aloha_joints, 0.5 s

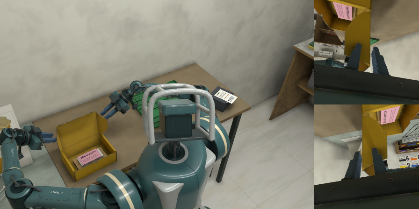R joints 80 41 -81 89 -61 47 -51, 546 -46 183, 16 81 -57, -99 14 -7, 24. L joints 85 49 -88 65 -37 73 -86, 567 219 180, 3 -82 -57, 100 0 6, 24. Torso joints 378. Base. Camera -459 535 1274, 55 -51 -66, -64 -77 5
[1.485, 0.863, -1.539, 1.137, -0.654, 1.282, -1.505, 0.22, 1.398, 0.719, -1.420, 1.546, -1.062, 0.829, -0.894, 0.22, 0.378, 0.000, 0.000, 0.000]

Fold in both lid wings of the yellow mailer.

[1.484, 0.870, -1.541, 1.223, -0.667, 1.217, -1.457, 0.22, 1.408, 0.671, -1.442, 1.551, -1.098, 0.788, -0.839, 0.22, 0.379, 0.000, 0.000, 0.000]
